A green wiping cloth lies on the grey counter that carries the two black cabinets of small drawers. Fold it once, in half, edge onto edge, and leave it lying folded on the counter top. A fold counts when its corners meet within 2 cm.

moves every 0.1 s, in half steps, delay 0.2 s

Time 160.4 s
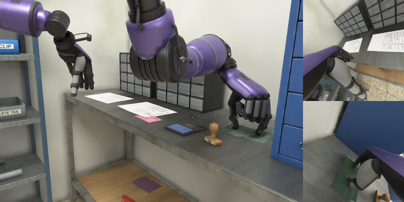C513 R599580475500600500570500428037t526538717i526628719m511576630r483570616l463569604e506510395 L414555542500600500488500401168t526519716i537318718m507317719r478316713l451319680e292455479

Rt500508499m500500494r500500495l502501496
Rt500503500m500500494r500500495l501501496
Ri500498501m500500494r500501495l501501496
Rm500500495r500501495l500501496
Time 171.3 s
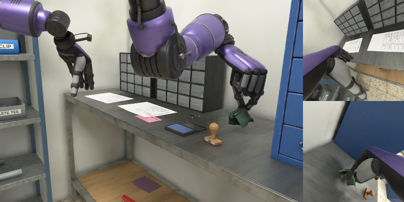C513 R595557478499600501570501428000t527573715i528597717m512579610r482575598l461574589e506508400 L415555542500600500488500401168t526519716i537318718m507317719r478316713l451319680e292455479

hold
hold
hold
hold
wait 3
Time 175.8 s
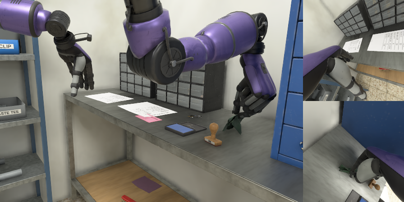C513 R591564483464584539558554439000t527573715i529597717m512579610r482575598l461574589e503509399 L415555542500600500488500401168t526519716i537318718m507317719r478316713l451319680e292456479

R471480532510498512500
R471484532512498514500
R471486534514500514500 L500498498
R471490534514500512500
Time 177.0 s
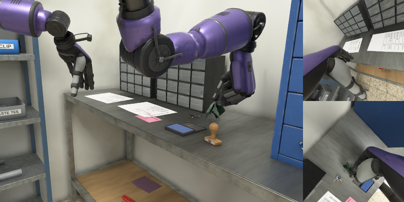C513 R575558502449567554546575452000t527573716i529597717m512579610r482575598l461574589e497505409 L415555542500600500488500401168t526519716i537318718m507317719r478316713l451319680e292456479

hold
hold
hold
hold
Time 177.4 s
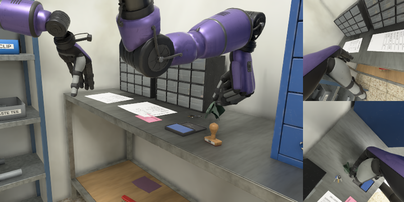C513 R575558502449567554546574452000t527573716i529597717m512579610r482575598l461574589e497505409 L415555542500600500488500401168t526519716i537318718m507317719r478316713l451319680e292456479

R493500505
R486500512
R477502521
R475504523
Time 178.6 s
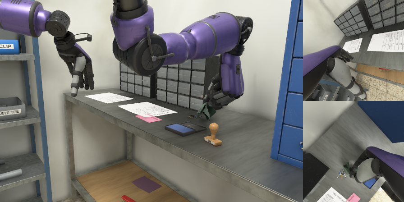C513 R568561509449567554546574451000t527573716i529597717m512579610r482575598l461574589e493505411 L415555542500600500488500401168t526519716i537318718m507317719r478316713l451319680e292456479

R529504470
R529502470
R529504466496500497500
R529506466495500495500
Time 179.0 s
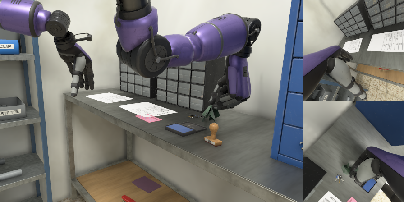C513 R574563503448566554546575452000t527573716i529597717m512579610r482575598l461574589e496506408 L415555542500600500488500401168t526519716i537318718m507317719r478316713l451319680e292456479

R527508467493500493500
R527510467491500491500
R527512469491500491500
R527512469491500491500
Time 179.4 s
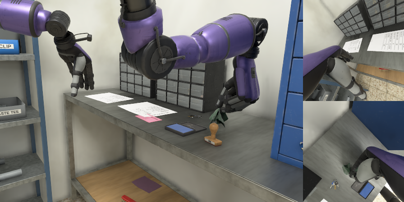C513 R580565496451571550549570448000t527573716i529597717m512579610r482575598l461574589e499507405 L415555542500600500488500401168t526519716i537318718m507317719r478316713l451319680e292456479

R524514471491500491500
R524516471491500491500
R522516473491500491500
R522514475491502493500
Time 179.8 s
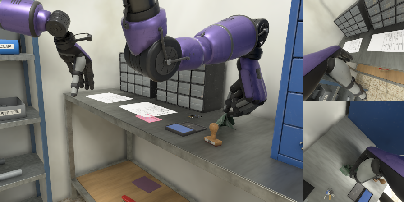C513 R586569490456578545554563444000t527573715i529597717m512579610r482575598l461574589e502508402 L415555542500600500488500401168t526519716i537318718m507317719r478316713l451319680e292456479

R519514476493502493500
R517514476493500493500
R517512478495500493500e518496499
R517510480497500495500
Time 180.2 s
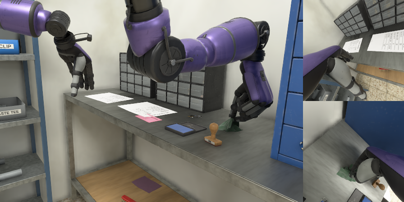C513 R591573485460582541557557441000t527573715i529597717m512579610r482575598l461574589e504508399 L415555542500600500488500401168t526519716i537318718m507317719r478316713l451319680e292456479

R515510480497502495500
R515508482
R510506485498500498500
R508504487
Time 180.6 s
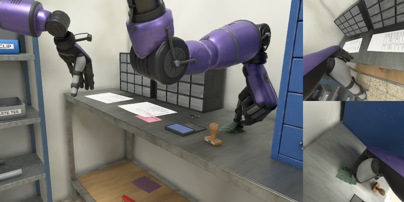C513 R595575481463584539558554439000t527573715i529597717m512579610r482575598l461574589e506509396 L415555542500600500488500401168t526519716i537318718m507317719r478316713l451319680e292456479

hold
R501500496
hold
hold
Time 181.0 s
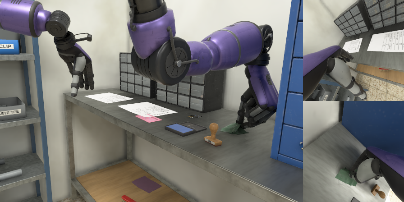C513 R596576480463585538559553439000t527573715i529597717m512579610r482575598l461574589e506509396 L415555542500600500488500401168t526519716i537318718m507317719r478316713l451319680e292456479

R496496501491500491500
R491494507480502481500
R484494512473502474500
R482496514472500472500
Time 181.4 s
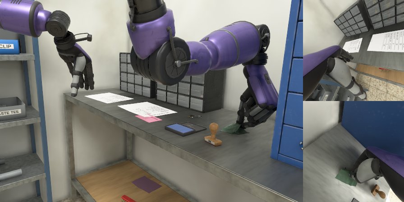C513 R596576480467588535561548437000t527573715i529597717m512579610r482575598l461574589e506510396 L415555542500600500488500401168t526519716i537318718m507317719r478316713l451319680e292456479

R484500514473498474500
R488502512475500476500
R488506510477500479500
R488510510480500481500
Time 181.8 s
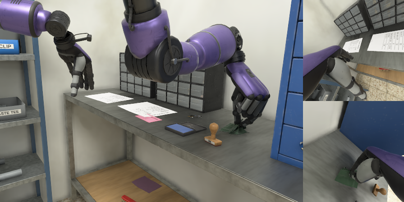C513 R594577482488598513568518429000t527573715i529597717m512579610r482575598l461574589e502509400 L415555542500600500488500401168t526519716i537318718m507317719r478316713l451319680e292456479

R491512507486498486500
R496512501491498491500
R498508498
R498506498502500500500
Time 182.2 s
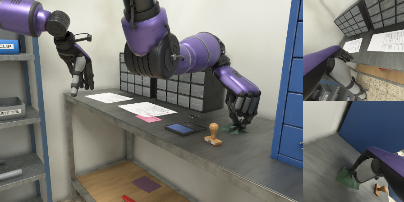C513 R593579483499600501569502428000t527573715i529597717m512579610r482575598l461574589e501507403 L415555542500600500488500401168t526519716i537318718m507317719r478316713l451319680e292456479

hold
hold
hold
hold
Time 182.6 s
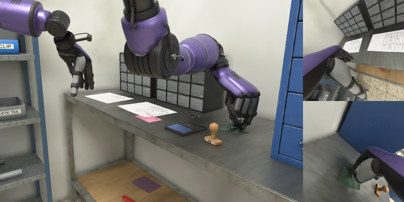C513 R593580483500600501569501428000t527573715i529597717m512579610r482575598l461574589e501507403 L415555542500600500488500401168t526519716i537318718m507317719r478316713l451319680e292456479

hold
R498502498t501510496i502489497m500499503r500499502l501499502
R498506500t500500499i500497500m499498508r500499506l502496508
Rt499491502i499503502m499498516r500499510l501498509
R498506498t500489503i499505502m499499510r500497513l501497511
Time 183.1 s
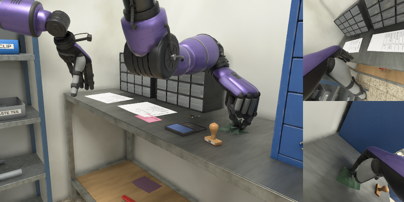C513 R593580483499600501569501428000t527573715i529597717m512578610r482575599l462573589e501507403 L415555542500600500488500401168t526519716i537318718m507317719r478316713l451319680e292456479

Rt500489503i499506502m500500504
R498508498t500491502i499507502m500500504r500498506l501498505
R498510498t500492501i499507502m500500504
Rt500492501i499509502m500500504
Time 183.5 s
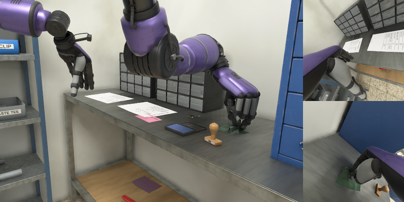C513 R593580483500600501569501428000t526564717i528598719m511576624r482571614l463568603e501507403 L415555542500600500488500401168t526519716i537318718m507317719r478316713l451319680e292456479

R499510496t500493501i498509502m500500503
Rt500493501i498511502
R499508496t500494501i498511502
Ri498511501
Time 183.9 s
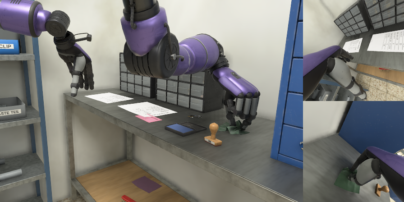C513 R593580483500600501569501428005t526558718i528602719m511576629r483570615l463568604e501507403 L415555542500600500488500401168t526519716i537318718m507317719r478316713l451319680e292456479

Rt500495500i498511501
Ri498510501
Rt500497500
Rt500497500i498508501
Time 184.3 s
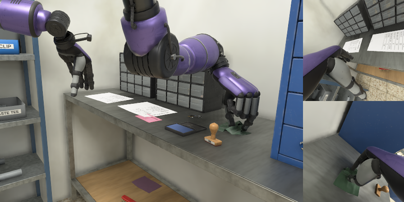C513 R593580483500600501569501428014t526552718i527610720m511576630r483570615l463568604e501507403 L415555542500600500488500401168t526519716i537318718m507317719r478316713l451319680e292456479

R499510496t500498500
Rt500497499i498509500
hold
Rt501496500i499510500
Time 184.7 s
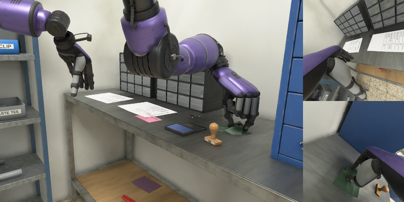C513 R593580483500600501569500428018t526550718i526612720m511576630r483570615l463568604e501507403 L415555542500600500488500401168t526519716i537318718m507317719r478316713l451319680e292456479

Ri499509501
Rt501500500i500502500
R498510498t500506499i501493499m500500497r500500497l500501498
Rt501513498i502486498m500499494r500500495l501501495
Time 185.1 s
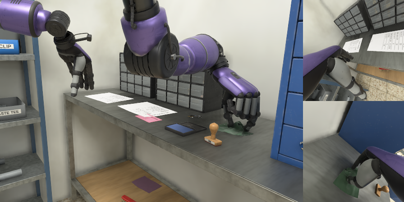C513 R593580483500600501569500428023t527548717i526618719m511576630r483570615l463568604e501507403 L415555542500600500488500401168t526519716i537318718m507317719r478316713l451319680e292456479

Rt501518496i502481496r500500495
Rm500500496r500500496l501501497
Rt500503499i500497499m500500499r500500499
Rt499490503i499510503m500500503r500500503l501500502
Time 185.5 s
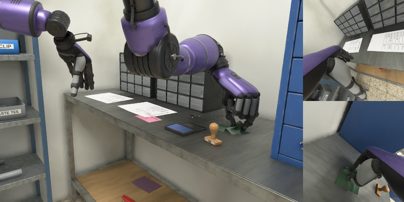C513 R593581483500600501569501428000t528565713i529599715m511575624r483570610l463569599e501507403 L415555542500600500488500401168t526519716i537318718m507317719r478316713l451319680e292456479

Rt499483504i498517504l500498504
R499506496t499483504i498517504m499500504r500500504l500499503
Rt499486503i497514503m499501504r500500504l500500503
Rt500490501i498512502
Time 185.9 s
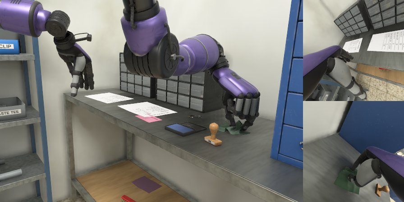C513 R593580483500600501569501428011t527554716i528609718m511575626r483570613l463568602e501507403 L415555542500600500488500401168t526519716i537318718m507317719r478316713l451319680e292456479

Rt500492501i498510502r500500501
Rt500494500i498509501
R496510497t500494500i498510501
Ri498511501
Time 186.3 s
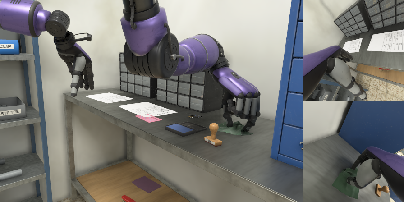C513 R593580483500600501569501428028t526543718i526617719m511577630r483570616l463568604e501507403 L415555542500600500488500401168t526519716i537318718m507317719r478316713l451319680e292456479

R499508496t500495500i499510501
Rt500495500i499511500
hold
Rt501497500i500509500
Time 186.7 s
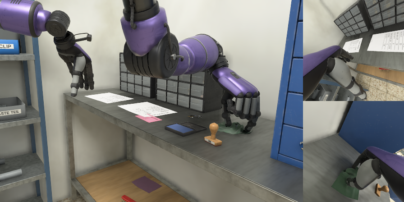C513 R593580483500600500569500428038t526537718i526626720m511577630r483570616l463568604e501507403 L415555542500600500488500401168t526519716i537318718m507317719r478316713l451319680e292456479

Rt501501500
Rt501506500i501497500m500500499r500500499l500500499
Rt500511499i501490499m500500495r500501495l501501496
Rt500512498i501486498m500500496r500500496
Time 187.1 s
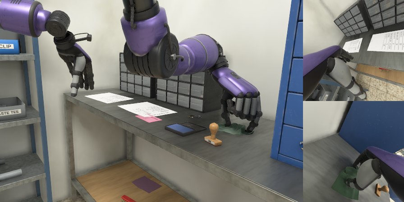C513 R593580483500600500569500428040t527537718i526631719m511577630r483570615l463568604e501507403 L415555542500600500488500401168t526519716i537318718m507317719r478316713l451319680e292456479

Rt500506499i500491499m500499497l501500498
Rt500496501i500501501m500500502r500500502l500499502
Rt499489502i499507502m500500504r500500504l500500503
R498508498t499489501i499508501l500500503
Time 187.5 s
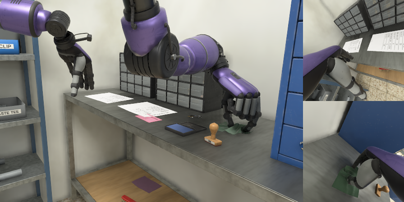C513 R593580483500600500569500428025t527547716i527620718m511576625r483570612l463569601e501507403 L415555542500600500488500401168t526519716i537318718m507317719r478316713l451319680e292456479

Rt500491500i499508501m500500503
R499508496t500494500i499507501
Ri499506501
Rt500498500i499508501
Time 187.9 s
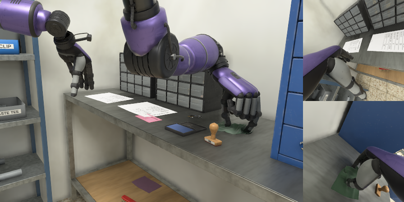C513 R593580483500600500569500428040t526535718i527626719m511576630r483570615l463569604e501507403 L415555542500600500488500401168t526519716i537318718m507317719r478316713l451319680e292456479

Ri499508501
Ri499507501
R499506496t500501500
Ri500505500
